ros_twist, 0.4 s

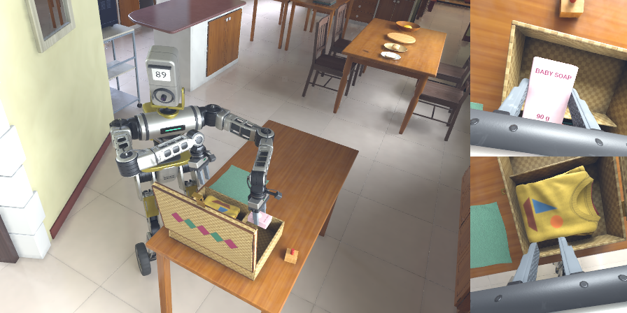R 350 68 231, 22 15 -96, 58 -82 0, 32. L 569 242 139, 14 10 -98, 58 -82 0, 60. Base. Camera 1478 -411 1287, -70 39 -60, 43 90 8

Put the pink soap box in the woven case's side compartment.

right_twist: {linear: {x: 0.000, y: 0.000, z: 0.000}, angular: {x: 0.00, y: 0.00, z: 0.00}}
right_gripper: {position: 0.032}
left_twist: {linear: {x: 0.003, y: -0.001, z: -0.149}, angular: {x: 0.00, y: 0.00, z: 0.00}}
left_gripper: {position: 0.055}
cmd_vel: {linear: {x: 0.000, y: 0.000}, angular: {z: 0.000}}
